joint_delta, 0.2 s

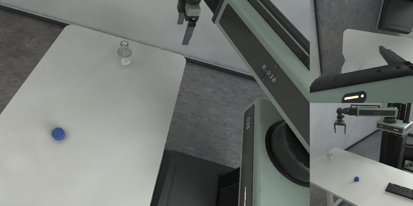R joints 54 63 0 -90 -75, 392 -471 263, -1 0 -100, -37 93 0, 110. Torso joints 739. Camera 391 243 854, 3 -50 -86, -96 -26 11

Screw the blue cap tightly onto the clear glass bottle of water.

R445511505502410500
